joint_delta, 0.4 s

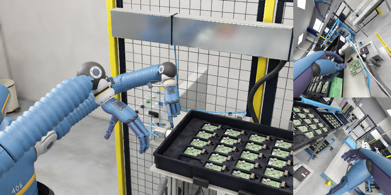R joints 131 23 -83 91 -88 98 -112, 633 24 253, 0 0 -100, 100 0 0, 116, tips 15 -27 139, 23 111 142, 6 111 142, -11 111 137. L joints -24 94 53 103 126 -75 -44, 565 557 43, 22 -7 -97, -45 88 -17, 0, tips 24 -70 138, 23 -106 142, 7 -34 81, -9 -31 70. Torso joints 375. Camera 1153 -809 885, -42 79 -44, 89 46 -2

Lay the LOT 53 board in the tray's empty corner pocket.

L479507492469597508382500t500498499i500500500m500500500r500500500
